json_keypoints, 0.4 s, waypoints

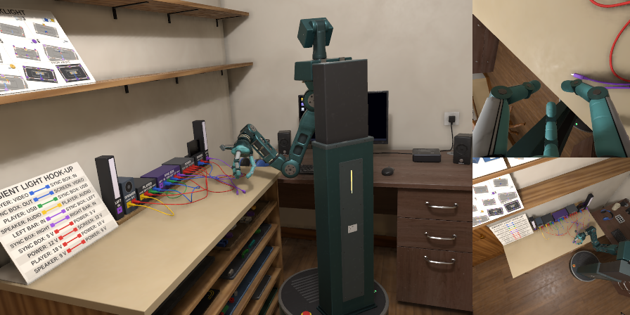R 103 380 918, -47 30 -83, 59 -59 -55, 41, tips 0 -30 153, 24 14 153, -24 14 153. Base. Camera -1474 967 1426, 91 -33 -25, -36 -93 -9
{"arm": {"points": [159.3, 343.6, 1017.9, 85.4, 398.1, 934.9, 121.3, 362.3, 901.6], "thumb": [0.0, -29.6, 152.7], "index": [24.4, 14.1, 152.5], "middle": [-24.4, 14.1, 152.7]}, "base": [0.0, 0.0, 0.000]}

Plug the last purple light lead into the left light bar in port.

{"arm": {"points": [149.3, 334.0, 1004.2, 64.3, 394.6, 929.4, 117.6, 338.8, 879.8], "thumb": [0.0, -44.2, 152.7], "index": [38.4, 21.9, 152.7], "middle": [-38.3, 21.9, 152.6]}}
